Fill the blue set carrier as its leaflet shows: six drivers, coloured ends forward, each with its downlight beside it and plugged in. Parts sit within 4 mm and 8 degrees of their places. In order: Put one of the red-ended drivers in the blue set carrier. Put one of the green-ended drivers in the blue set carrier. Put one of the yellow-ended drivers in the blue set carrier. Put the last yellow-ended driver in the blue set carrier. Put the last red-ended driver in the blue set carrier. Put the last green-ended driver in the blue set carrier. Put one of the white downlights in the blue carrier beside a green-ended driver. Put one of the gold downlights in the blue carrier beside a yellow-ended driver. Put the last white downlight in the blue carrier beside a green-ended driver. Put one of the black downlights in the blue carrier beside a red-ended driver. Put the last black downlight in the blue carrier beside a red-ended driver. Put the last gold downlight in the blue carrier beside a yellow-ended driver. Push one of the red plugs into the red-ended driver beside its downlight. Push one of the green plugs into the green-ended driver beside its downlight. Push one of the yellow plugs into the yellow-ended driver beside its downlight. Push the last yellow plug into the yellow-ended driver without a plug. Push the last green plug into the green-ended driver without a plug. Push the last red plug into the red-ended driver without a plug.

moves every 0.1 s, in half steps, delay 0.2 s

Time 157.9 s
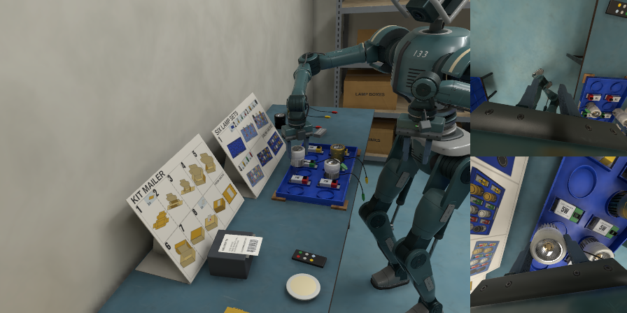C528 R542681575500600501597500525058e566611645 L611641479500600500415500553039e675599442

R512514495
R514514496
R514512496
R514510496
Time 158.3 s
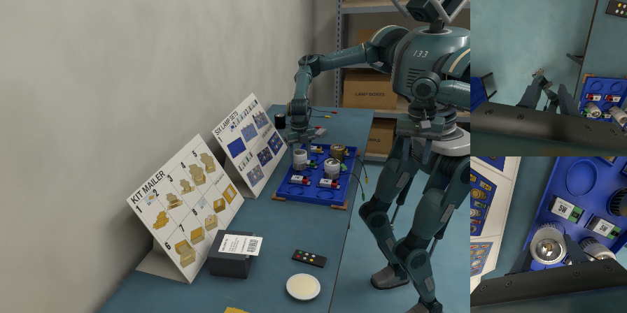C528 R545685574500600501597500525058e566613644 L611641479500600500415500553039e675599442

R512506495
R507502496
R502500499
hold
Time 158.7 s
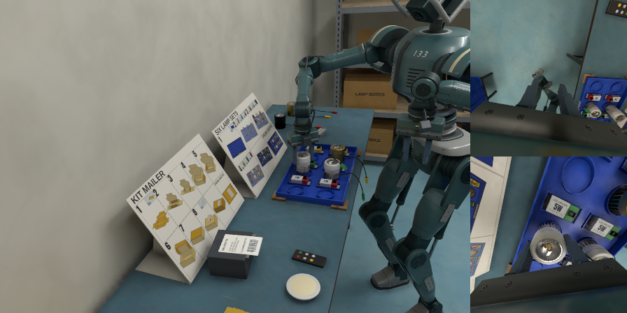C528 R547687573500600501597500525058e566613643 L611641479500600500415500553039e675599442

R500500500
hold
hold
hold
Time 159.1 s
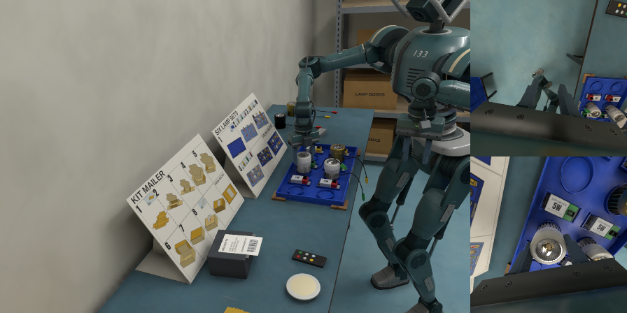C528 R547687573500600501597500525058e566613643 L611641479500600500415500553039e675599442

hold
R502502499498502499500
R502506499
R500510500
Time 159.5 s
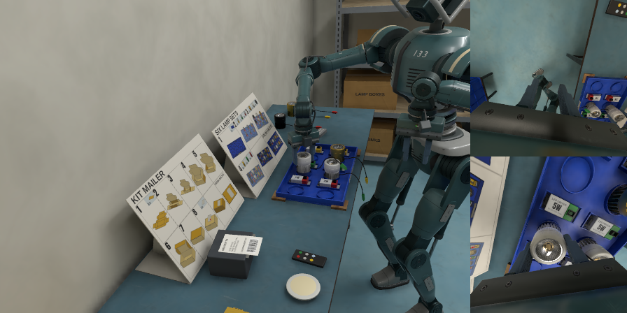C528 R547687573500600500597500525058e566614643 L611641479500600500415500553039e675599442

R500512500
R501514498
R501514498
R500510500
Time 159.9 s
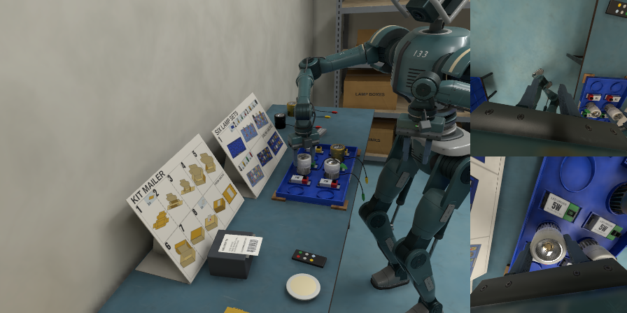C528 R548689573500600500597500524058e567615643 L611641479500600500415500553039e675599442

hold
R500502500
hold
hold
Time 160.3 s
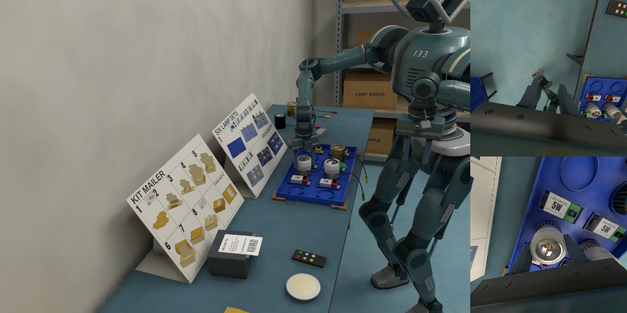C528 R548691573500600500597500524058e567616643 L611641479500600500415500553039e675599442

hold
hold
R500500500501500498514
R500500500501500498510
R500500500500500500500
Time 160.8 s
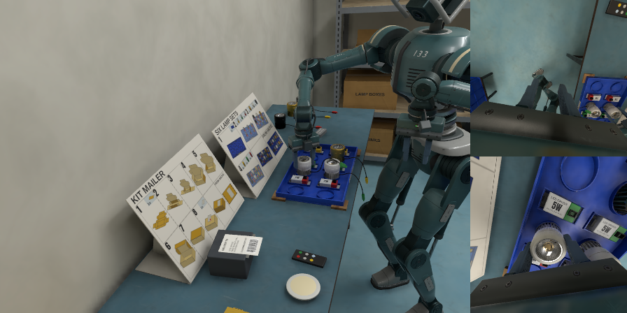C528 R548691573500600500597500524058e567616643 L611641479500600500415500553039e675599442

hold
hold
hold
R500486500
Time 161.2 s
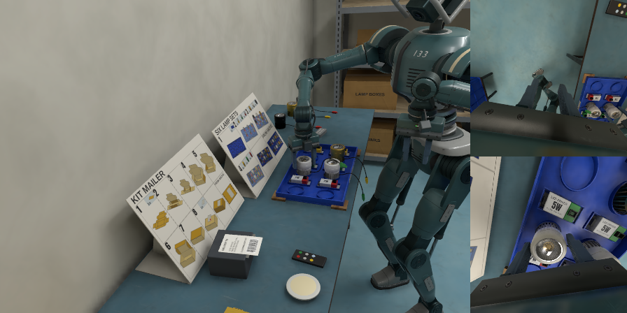C528 R548691573500600500597500524068e567616643 L611641479500600500415500553039e675599442

R500470500500500500506
R499448502
R500434506e494460513
R499438525500502500500
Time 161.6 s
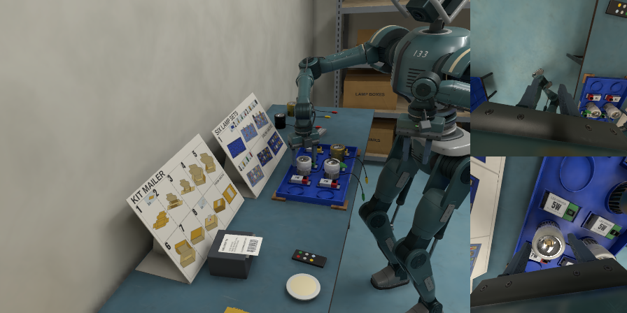C528 R548685573500600500597500524074e566613644 L611641479500600500415500553039e675599442

R499454548
R497474574500504500500
R499486591501504498505
R498492599501506498500
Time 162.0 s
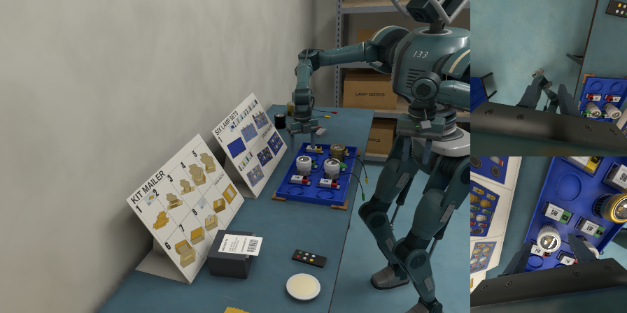C528 R547675582500600500597500523074e568606654 L611641479500600500415500553039e675599442

R498492601500506500500
R498494601502506501497
R498494601502504501500
R497494603500504500500
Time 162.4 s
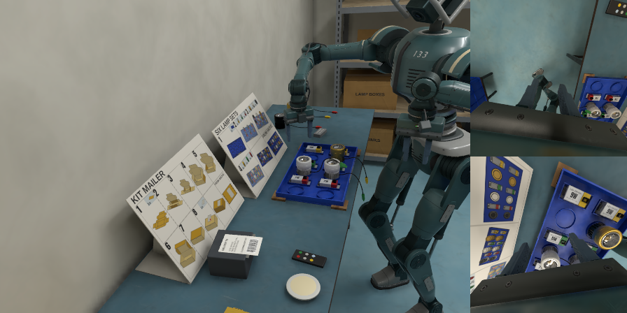C528 R547673601500600500598500519079e573605668 L611641479500600500415500553039e675599442

R496492601500506500500
R496492599501506498500
R496492599502506499500
R495496603502510501500
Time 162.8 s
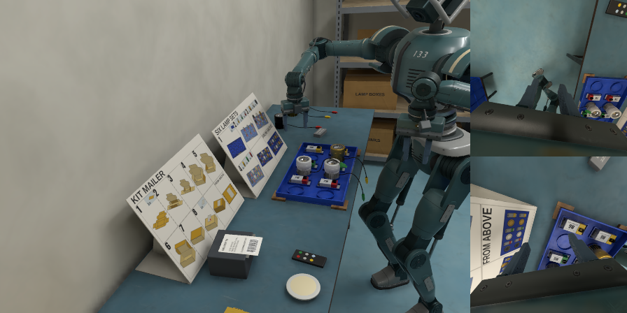C528 R546671625500600500599500515076e587603687 L611641479500600500415500553039e675599442

R495500605500514500500
R490502607500518500500
R485504608500522500500
R484504608502524501500
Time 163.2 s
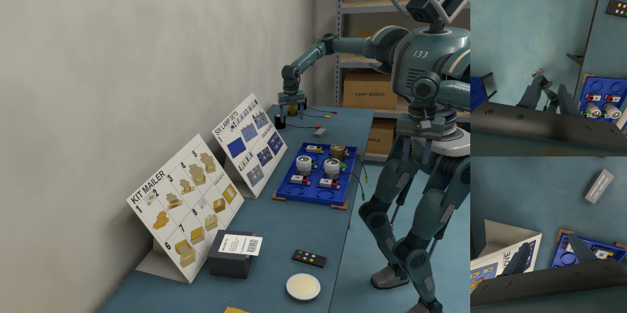C528 R545671647500600500600500506076e600602697 L611641479500600500415500553039e675599442

R484504608502524501504
R482504605500524500500
R482504605500526500500
R483506601500524500497
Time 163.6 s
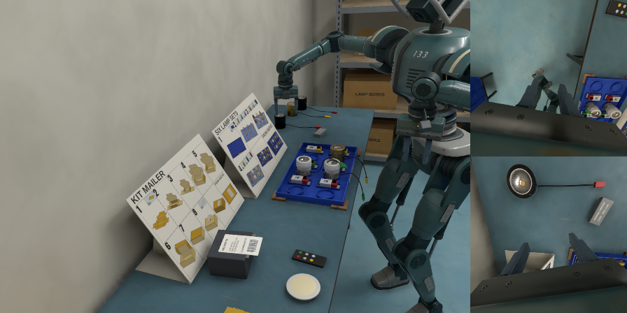C528 R541672670500600500599500488080e608601701 L611641479500600500415500553039e675599442

R485512596500522500500
R489524576502514501500
R491532552502508501500
R494530527
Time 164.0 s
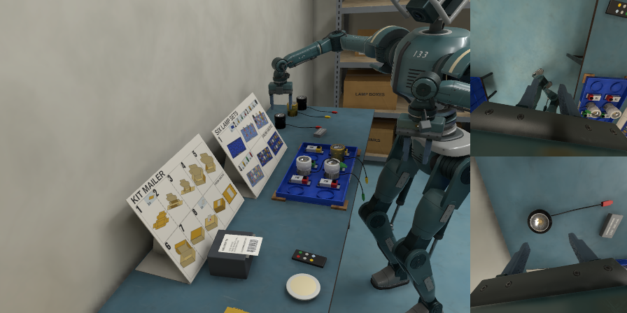C528 R538675690500600500596500473077e610602702 L611641479500600500415500553039e675599442

R497522516
R498512506
hold
hold
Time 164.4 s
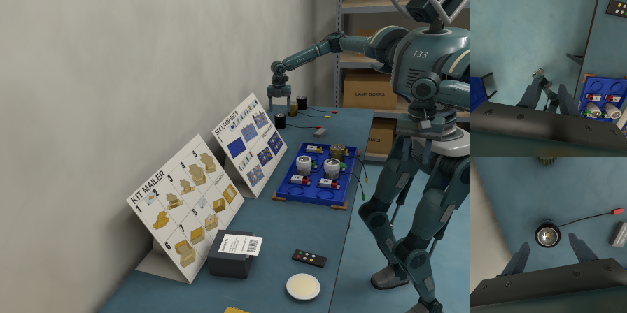C528 R537680694500600500596500471077e609603702 L611641479500600500415500553039e674599442

R500500500
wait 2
R499506502
R499516502500500500503
R500528500
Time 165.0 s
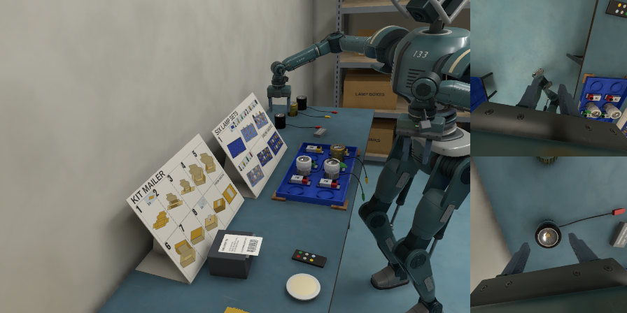C528 R537680694500600500596500471077e609603702 L611641479500600500415500553039e674599442

R501536498501500498495
R500542500
R499542502
R499532502
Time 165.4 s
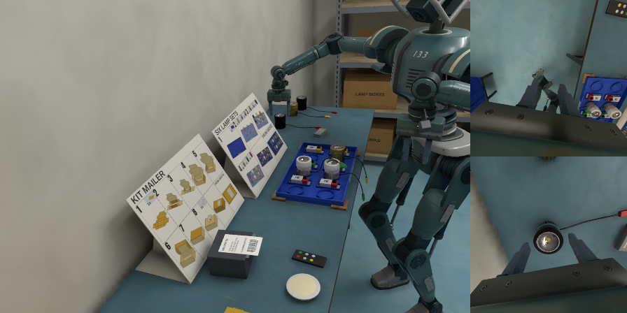C528 R537686694501600501596499472075e607604701 L611641479500600500415500553039e674599442

R500520500
hold
hold
hold
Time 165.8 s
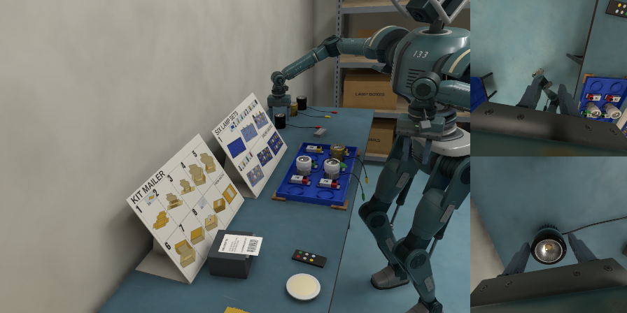C528 R537692694501600501596499471075e605606699 L611641479500600500415500553039e674599442

R499500502500500500495
hold
R500500500500500500495
hold
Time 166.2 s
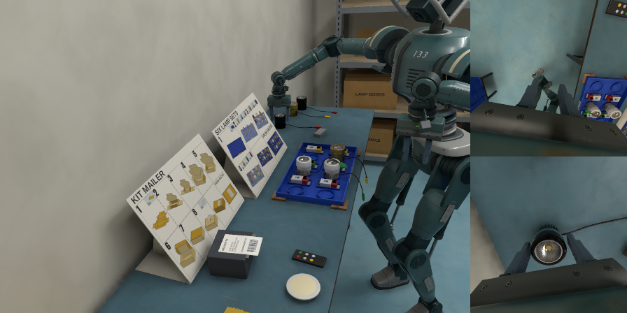C528 R537692694501600501596499471070e605606699 L611641479500600500415500553039e674599442

R500500500500500500495
hold
R500500500500500500495
hold
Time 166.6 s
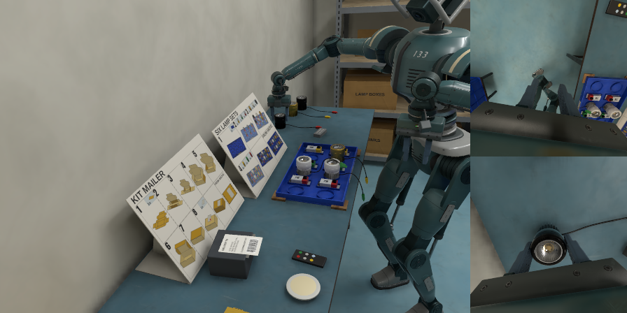C528 R537692694501600501596500471060e605606699 L611641479500600500415500553039e674599442

hold
hold
R500500500500500500495
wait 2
R501496498
R502490499
R506480500
R511470499
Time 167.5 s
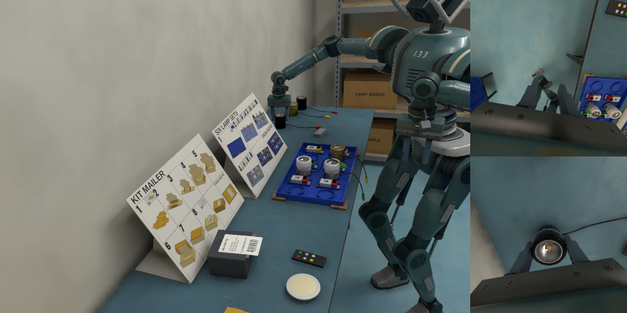C528 R537691694501600501596500471058e605606700 L611641479500600500415500553039e674599442

R516458496
R519448491
R526438491
R532430490
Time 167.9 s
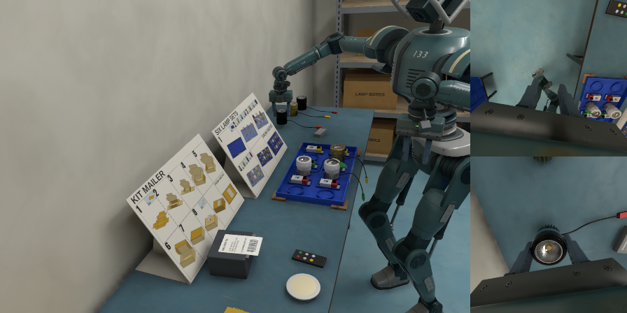C528 R541683693500600501596500471058e611603702 L611641479500600500415500553039e674599442

R541426489498500499500
R544424486
R548424485
R550426485
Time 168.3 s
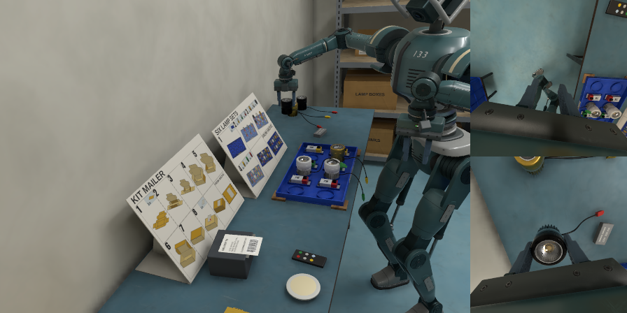C528 R549668691500600500596500471058e621599706 L611641479500600500415500553039e674599442

R550428485
R546426484
R540430483e532502505
R535432479
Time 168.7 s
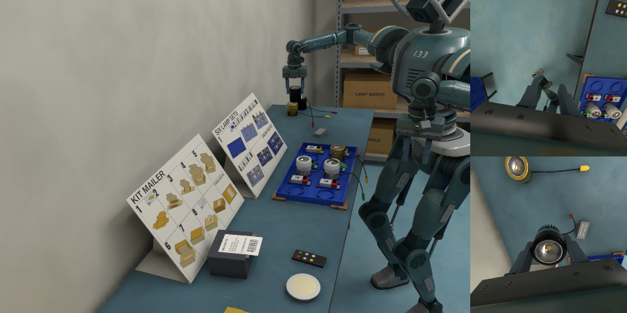C528 R559652688500600500596500471058e631596708 L611641479500600500415500553039e674599442

R527436470
R517444461
R511454449
R503464438
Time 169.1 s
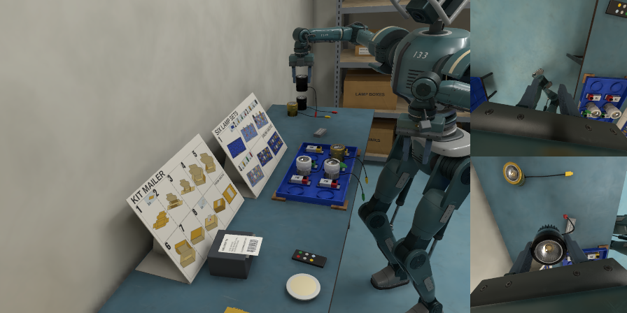C528 R565639682500600500596500471058e634597709 L611641479500600500415500553039e674600442

R498474427
R495484415
R495488409
R493492409
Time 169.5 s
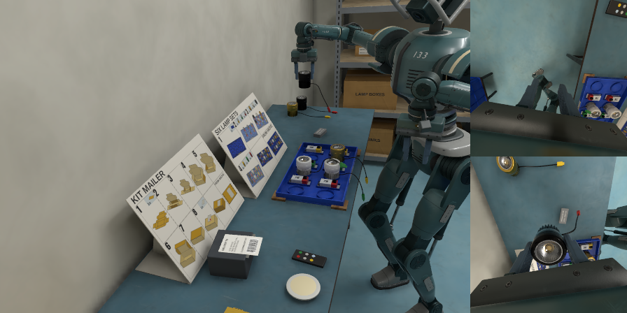C528 R565633666500600500596500471058e625597707 L611641479500600500415500553039e674600442

R494492407e429496478
R494494407
R494492405e423492465 Le502498501
R494492407
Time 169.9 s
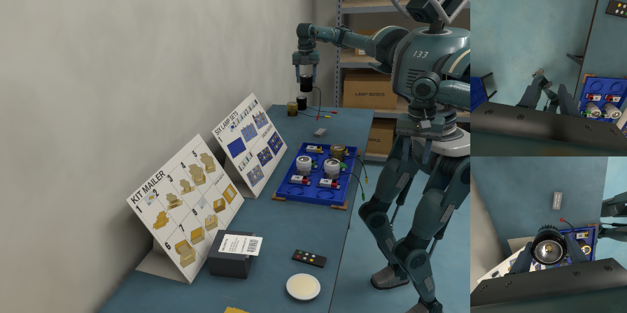C528 R564631649501600500596500471058e614597704 L611640479500600500415500553039e674599442

R494490405
R496492405
R497492408e429492442
R496492407
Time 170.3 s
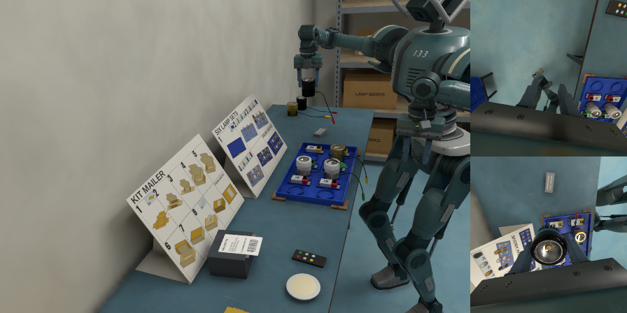C528 R563629627501600500596500471058e593596692 L611641479500600500415500553039e674599442

R494492407500502500500
R494494407500504500500e440484427
R494496407e450468427
R496498407499504502500
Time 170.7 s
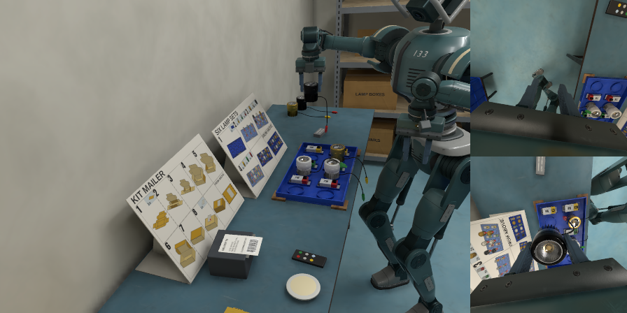C528 R561628607501600501595499470058e579594677 L611641479500600500415500553039e674599442

R494498407499504502500
R494500407498504499500e464486417
R495500409498506499500
R497500408
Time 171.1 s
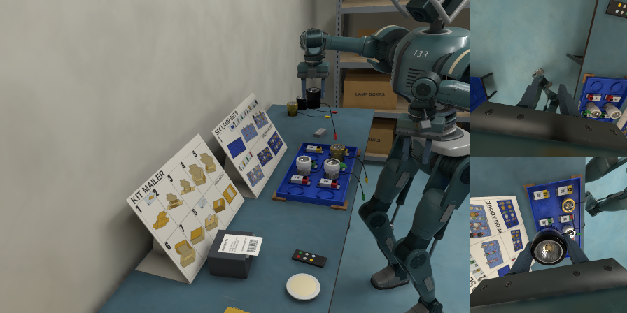C528 R560628587501600501594500467058e570589660 L611641479500600500415500553039e674600442

R496500407499504502500
R496502407499506502500
R499504410
R505506412498504499500
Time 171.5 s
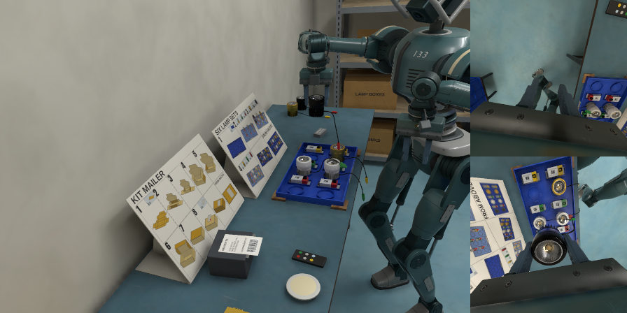C528 R559628570501600501593500464058e566587646 L611641479500600500415500553039e674600442

R510508415
R513510420499502502500
R516516423499502502500
R521520429
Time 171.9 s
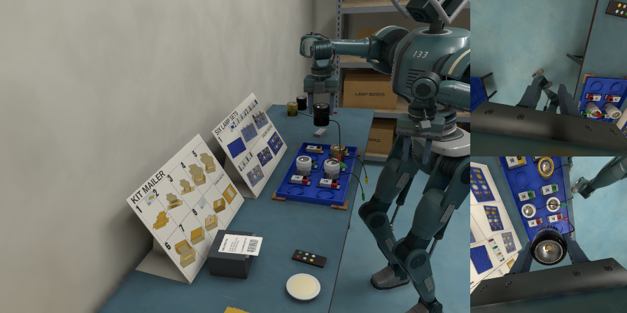C528 R561630551501600500592499462058e565587628 L611641479500600500415500553039e674600442

R525526434
R525530443
R522536452
R517538461
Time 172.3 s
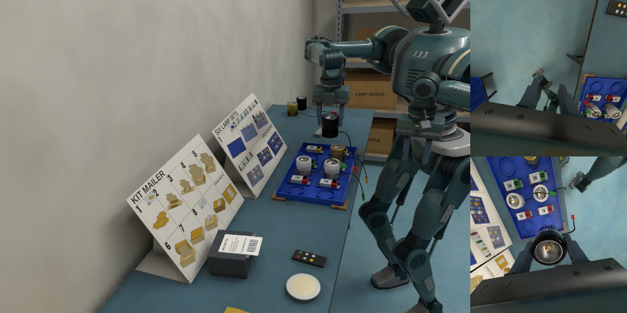C528 R566635535500600500592500461058e567589610 L611641479500600500415500553039e674600442

R515542471
R510546480
R505548491
R505550497
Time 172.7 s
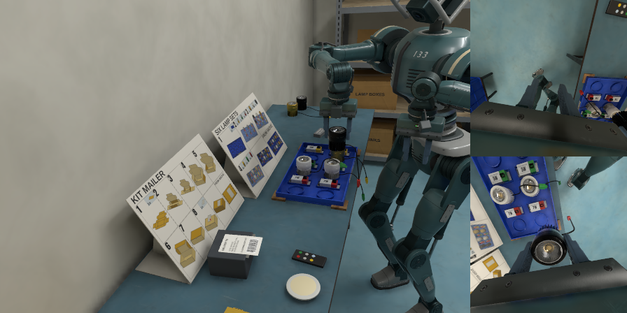C528 R569644529500600500592500461058e569593604 L611641479500600500415500553039e674600442

R502552499
R500552500
R498554501
R498554501
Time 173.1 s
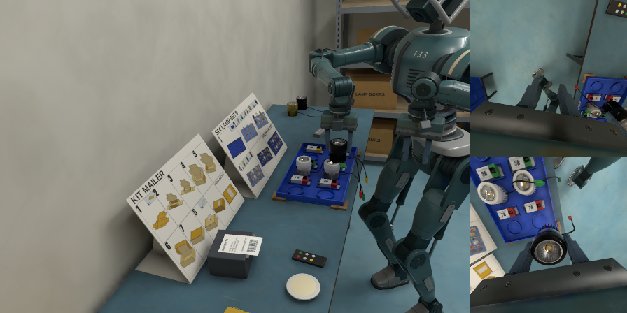C528 R569656528500600500592500461058e569599604 L611641479500600500415500553039e674600442

R493552502
R491550504
R488548505
R486546506
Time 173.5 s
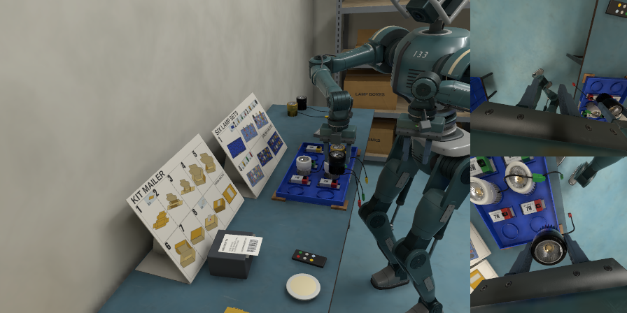C528 R568667529500600500592500461058e569605604 L611641479500600500415500553039e674600442

R483544508
R481542509
R481540509
R481536509
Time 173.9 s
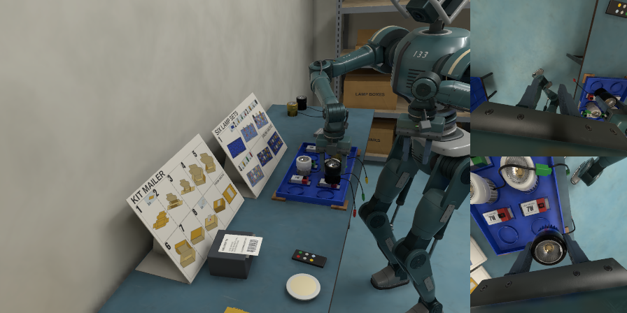C528 R565677530500600500592500461058e569610604 L611641479500600500415500553039e674600442

R483530508
R486526504
R491520504
R495514503
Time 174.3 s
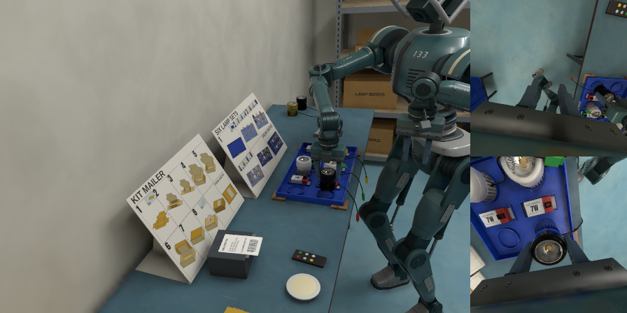C528 R561684532500600500592500461058e570613605 L611641479500600500415500553039e674600442

R498510501
R498506501
hold
hold
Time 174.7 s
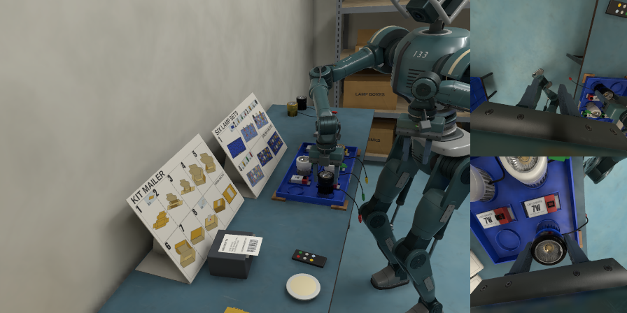C528 R560686532500600500592500461058e570615605 L611641479500600500415500553039e674600442

hold
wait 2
R500502500
R499504502
R499508502
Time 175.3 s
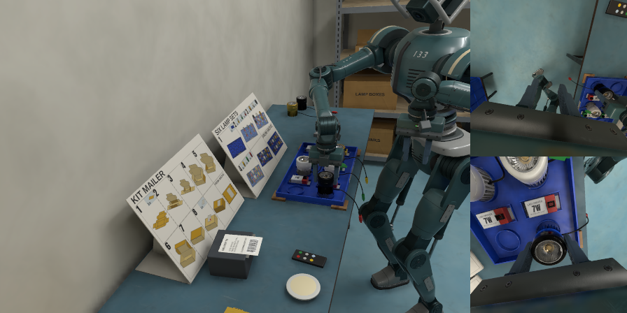C528 R560686532500600500592500461058e570615605 L611641479500600500415500553039e674600442

R501510502
R501512502
R501512502
R499512502
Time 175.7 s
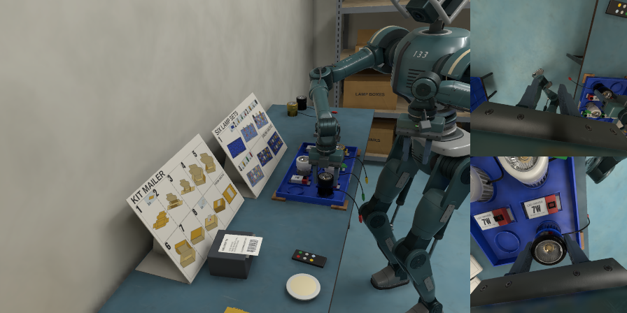C528 R560688533500600500592500461058e570616605 L611641479500600500415500553039e674600442

R500510500
R500506500
hold
R500502500
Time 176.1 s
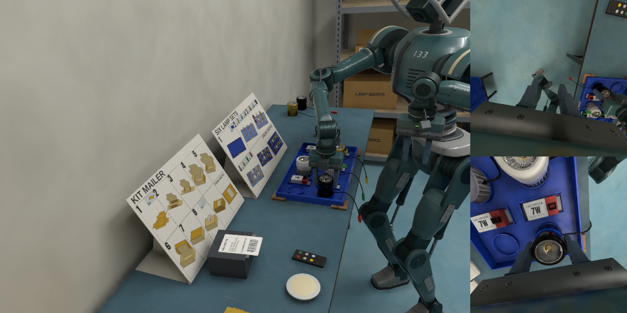C528 R560691533500600500592500461058e571617605 L611641479500600500415500553039e674600442

hold
hold
hold
hold
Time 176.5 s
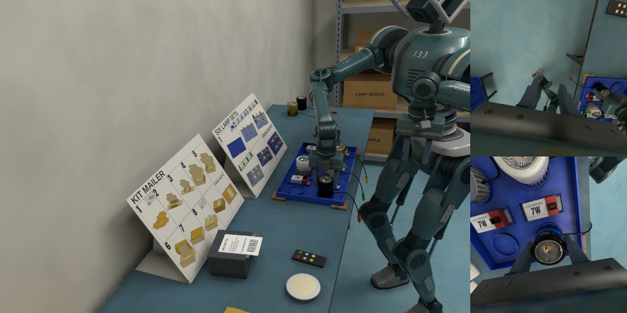C528 R560691533500600500592500461058e571617605 L611641479500600500415500553039e674600442

R500500500500502500514
R500500500500502500510
hold
hold
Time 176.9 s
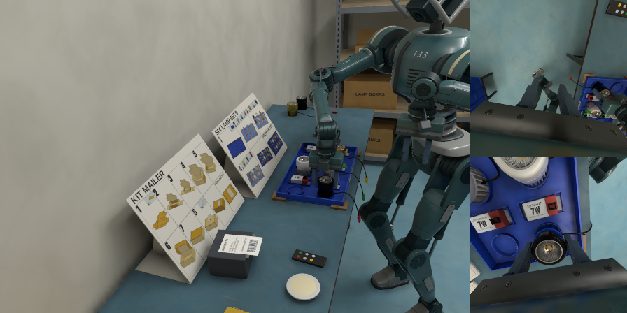C528 R560691533500600500592500460066e571617605 L611641479500600500415500553039e674600442

hold
hold
R501486498
R501470498500500500505
R498448499
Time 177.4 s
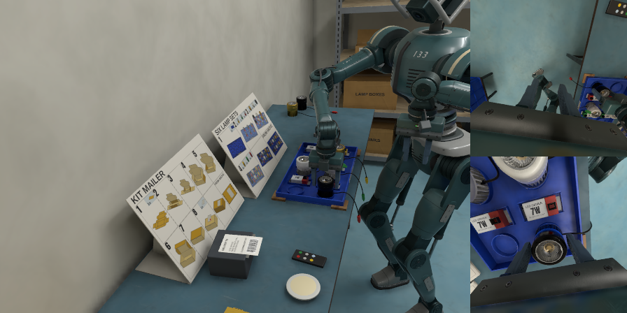C528 R560690533500600500592500460068e571617605 L611641479500600500415500553039e674600442

R496436505500500500504
R492432521
R485436539
R476444562
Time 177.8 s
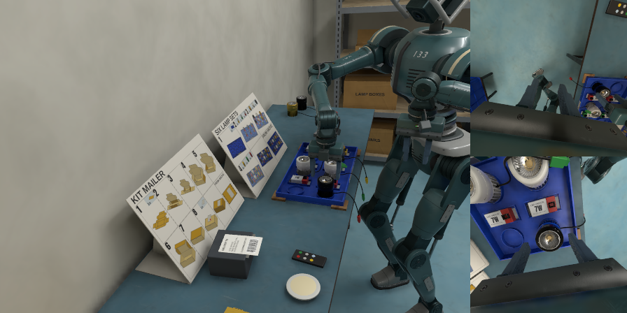C528 R560678534500600500592500460076e568610608 L611641479500600500415500553039e674600442

R473454580
R475464593502496499500
R485472602502494499500
R496486607500492500500
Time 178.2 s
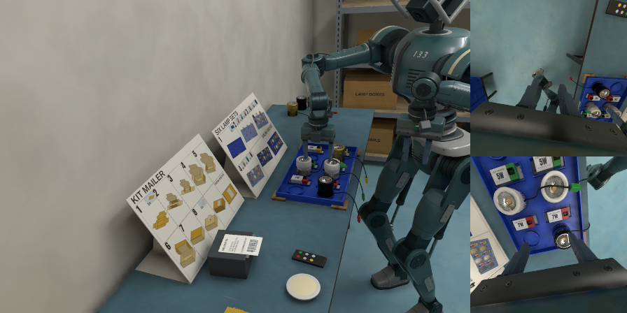C528 R554667550500600500592500461076e564604625 L611641479500600500415500553039e674600442

R503496613500490500500
R505500618501488498500
R507500614501488498500
R507500614502488499500
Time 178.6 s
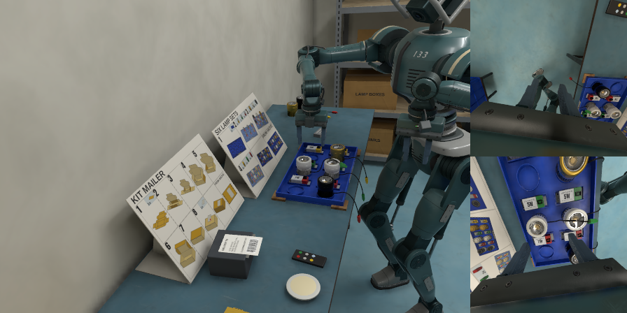C528 R554665574500600500595500468076e566602648 L611641479500600500415500553039e674600442

R506500616502490501500e542488606
R505500618500490500500
R506500616501488498500
R507500619502488499500
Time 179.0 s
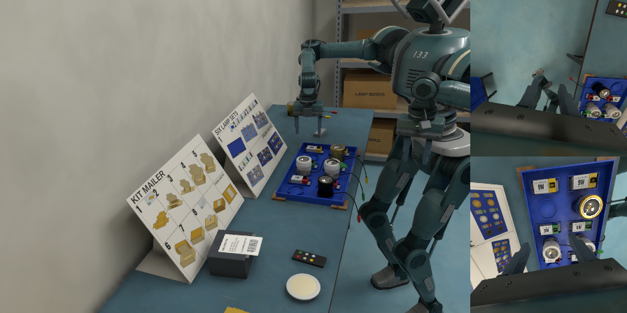C528 R556665598500600500597500475076e575601671 L611641479500600500415500553039e674600442

R507502619502488499500
R508502617500490500500
R507500619500490500500
R509500615502488501500
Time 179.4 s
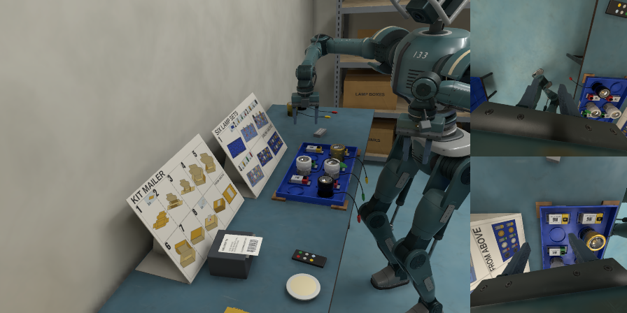C528 R557665623500600500599500484076e591600690 L611641479500600500415500553039e674600442

R507500612502488499500
R507500614501490498500
R507502614500490500500
R512504612
